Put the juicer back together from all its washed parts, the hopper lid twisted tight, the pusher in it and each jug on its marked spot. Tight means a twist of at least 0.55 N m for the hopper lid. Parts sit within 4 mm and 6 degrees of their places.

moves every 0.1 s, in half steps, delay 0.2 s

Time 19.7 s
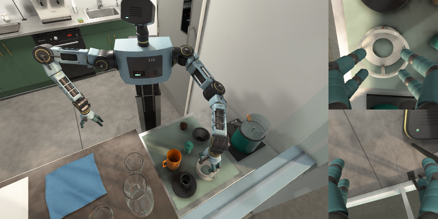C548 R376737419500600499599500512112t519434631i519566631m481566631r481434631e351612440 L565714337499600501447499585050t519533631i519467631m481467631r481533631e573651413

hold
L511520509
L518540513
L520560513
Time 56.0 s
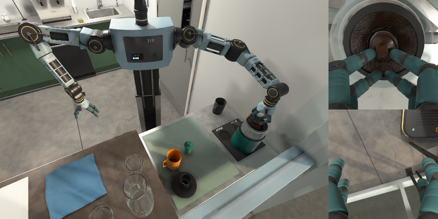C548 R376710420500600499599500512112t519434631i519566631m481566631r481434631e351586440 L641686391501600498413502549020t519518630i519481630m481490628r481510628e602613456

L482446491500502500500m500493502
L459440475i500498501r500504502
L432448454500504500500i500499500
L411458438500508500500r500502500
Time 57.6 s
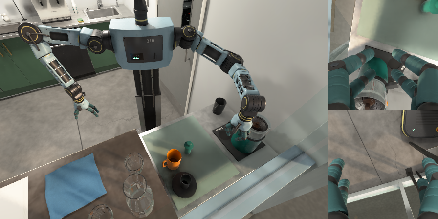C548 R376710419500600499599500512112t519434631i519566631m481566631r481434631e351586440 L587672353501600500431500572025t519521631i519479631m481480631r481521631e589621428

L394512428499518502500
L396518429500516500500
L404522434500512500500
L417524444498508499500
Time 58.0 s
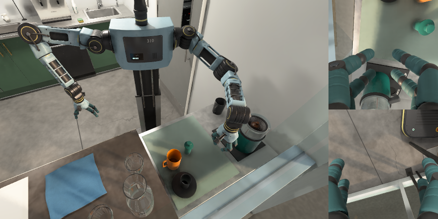C548 R376710419500600499599500512112t519434631i519566631m481566631r481434631e351586440 L568674341500600501439499579025t519521631i519479631m481480631r481521631e576622414

L438526460
L463528477
L483522490
hold
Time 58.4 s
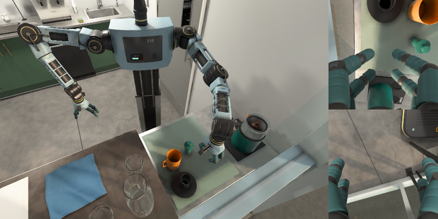C548 R375710419500600499599500512112t519434631i519566631m481566631r481434631e351586440 L554678331500600501443499582025t519521631i519479631m481480631r481521631e563621406

hold
hold
hold
L501500503
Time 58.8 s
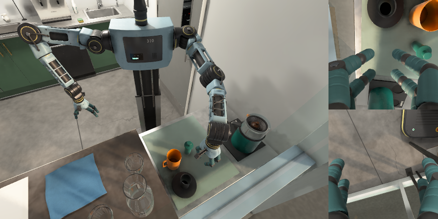C548 R376710420500600499599500512112t519434631i519566631m481566631r481434631e351586440 L553680330500600501443500582025t519521631i519479631m481480631r481521631e562622406

R501508503e500510500 L501508503e499504497
R501520503e500524500 L502522504e499518497
R502538504e500540500 L502538504e498536499
R503552502e498556499 L502554504e496550500
R503564502e497566498 L501564503e494554499
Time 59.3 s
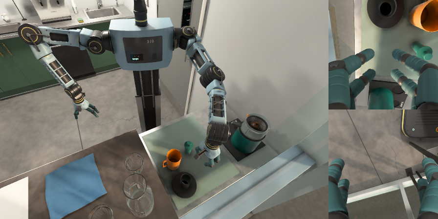C548 R375713420501600499599500512112t519434631i519566631m481566631r481434631e351589440 L553683330500600501443500582025t519521631i519479631m481480631r481521631e562624406

R502560501e498562499 L501560503e496554500
R501556503e498558499 L501554503e497554498
R501552503e500556500 L501552503e498554499
R501552503e500554500 L502552504e498554499
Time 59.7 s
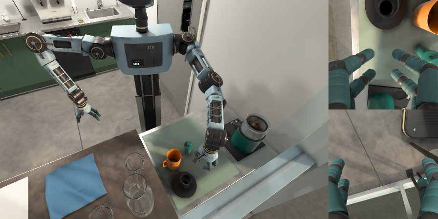C548 R376723419501600499599500512112t519434631i519566631m481566631r481434631e351600440 L553693330500600501443500582025t519521631i519479631m481480631r481521631e562634406

R502554504e500556500 L502554504e497554498
R502552504e500554500 L502552504e497552498
R501546503e500548500 L501546503e498550499
R502532501e503534499 L501532503e501542498
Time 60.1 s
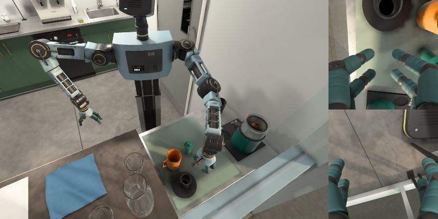C548 R375732420501600499599500512112t519434631i519566631m481566631r481434631e351609440 L553702330500600501443500582025t519521631i519479631m481480631r481521631e562643406

hold
hold
hold
hold
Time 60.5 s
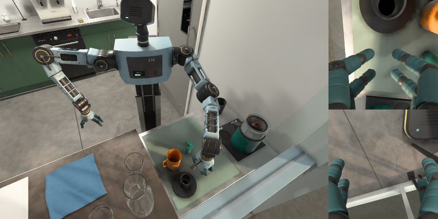C548 R376738419500600499599500512112t519434631i519566631m481566631r481434631e351613440 L553708330500600501443500582025t519521631i519479631m481480631r481521631e563649406

hold
hold
B501499493
B504496477
B506494461
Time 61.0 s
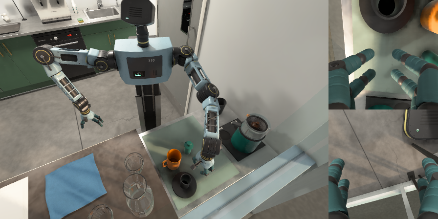C548 R375738420500600499599500512112t519434631i519566631m481566631r481434631e351613441 L553708330500600501443500582025t519521631i519479631m481480631r481521631e562649405

B507493455
B507494462
B504497478
hold
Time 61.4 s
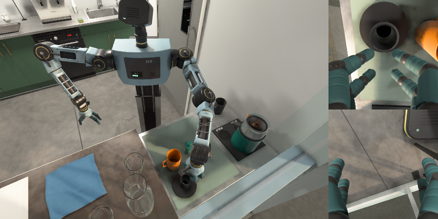C548 R368738428500600499600500501112t519434631i519566631m481566631r481434631e345613452 L534708319500600501453500588025t519521631i519479631m481480631r481521631e551649392

hold
hold
hold
L496500500
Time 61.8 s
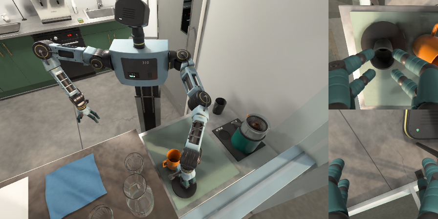C548 R367737430500600499600500499112t519434631i519566631m481566631r481434631e345613454 L531708317500600500455500589025t519521631i519479631m481480631r481521631e550649391

hold
R501500503
hold
hold
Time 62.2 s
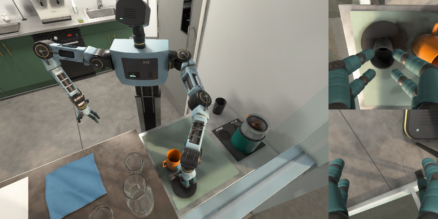C548 R366738430501600499600499499112t519434631i519566631m481566631r481434631e345613454 L530708317501600501455500589025t519521631i519479631m481480631r481521631e549649391

hold
hold
L507508504t500503500i500497500m500497500r500503500
L514518508t500515500i500485500m500485500r500515500
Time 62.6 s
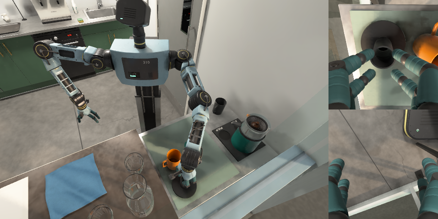C548 R366738430500600499600500499112t519434631i519566631m481566631r481434631e345613454 L530708317500600501455500589025t519521631i519479631m481480631r481521631e550649391

L518530509499500502500t500523500i500477500m500477500r500523500
L519538507
L515546507t500511500m500487500
L511554505
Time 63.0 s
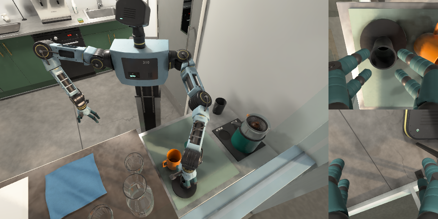C548 R366738430500600499600500499112t519434631i519566631m481566631r481434631e345613454 L532711318500600500455500589057t519537631i519464631m481465631r481536631e551651392

L506554506
L504550505
L501534506
L501516503
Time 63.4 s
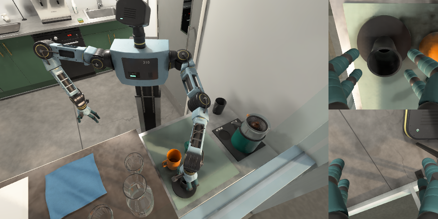C548 R366738430500600499600500499112t519434631i519566631m481566631r481434631e345613454 L533720318500600501455499589071t519544631i519456631m481456631r481544631e548653392

hold
hold
hold
Lt500494500i500506500m500506500r500494500
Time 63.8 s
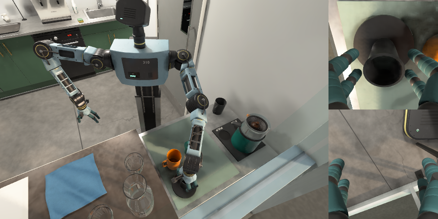C548 R366738430500600499600500499112t519434631i519566631m481566631r481434631e345613454 L533724318500600500455500589072t519544631i519456631m481456631r481544631e547654392

Lt500488500i500512500m500512500r500488500
Lt500488500i500512500m500512500r500488500
Lt500488500i500512500m500512500r500488500
Lt500488500i500512500m500512500r500488500
Lt500488500i500512500m500512500r500488500
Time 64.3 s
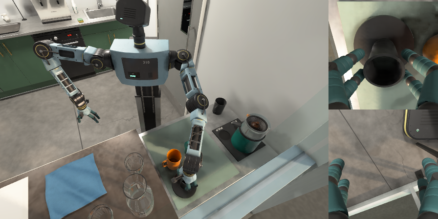C548 R366738430500600499600500499112t519434631i519566631m481566631r481434631e345613454 L533724318500600500455500589048t519531631i519468631m481468631r481532631e547654392

Lt500497500i500512500m500512500r500488500
Lt500491497i500513496m500514496r500487496
Lt500482493i500527489m500527489r500474489
Lt500475489i500535482m500536482r500464482
L502496504m500534483r500465483
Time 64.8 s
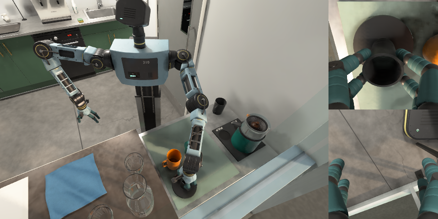C548 R366738430500600499600500499112t519434631i519566631m481566631r481434631e345613454 L533723318500600500455500589034t519525631i519475632m481475632r481525632e547654392

L504476505t499478491
L509450508m500534483
L525422517
L542402528t499477491i500536482m500536481r500464482
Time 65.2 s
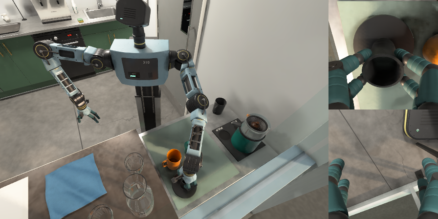C548 R366738430500600499600500499112t519434631i519566631m481566631r481434631e345613454 L534722318500600500455500589031t519523630i519476631m481476631r481524631e550654393

L560394539t499474489i500540478m500540477r500460478
L572394547t499471486i500544473m500544472r500456473e585468533
L581400555t499469485i500545471m500545470r500455471
L587408558
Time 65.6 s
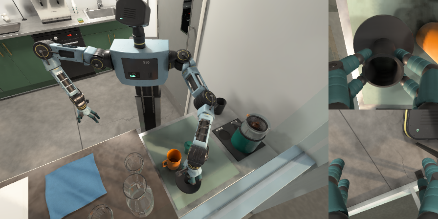C548 R366738430500600499600500499112t519434631i519566631m481566631r481434631e345613454 L540706323500600499455501589031t519523630i519476631m481476631r481524631e564650398

L590414560t499470485
L592418561
L593422562
L595424563
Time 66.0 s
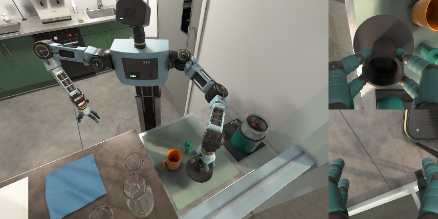C548 R366738430500600499600500499112t519434631i519566631m481566631r481434631e345613454 L555691332500600499455501589031t519523630i519476631m481477631r481524631e577645407

L598426565
L601428565
L603434566
L604438568
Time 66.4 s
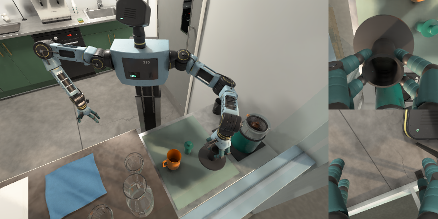C548 R366738430500600499600500499112t519434631i519566631m481566631r481434631e345613454 L571678342500600499455500589030t519523630i519476631m481477631r481524631e587640417

L604442571
L605446574
L607448575
L607452575
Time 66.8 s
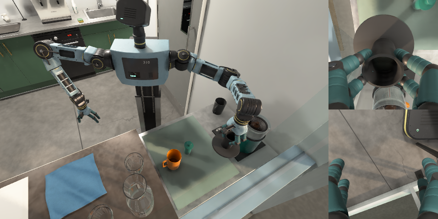C548 R367738430500600499600500499112t519434631i519566631m481566631r481434631e345613454 L589668354500600500455500589030t520523630i519476631m481477631r481524631e594634428

L605454574
L605458574
L604466576
L606474577
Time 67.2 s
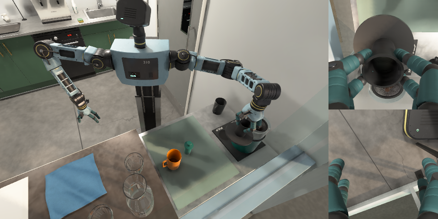C548 R367738430500600499600500499112t519434631i519566631m481566631r481434631e345613454 L607660366499600500455500589030t520522630i519476631m481477631r481524631e597629439

L611486575
L610496573
L594514560
L572526547
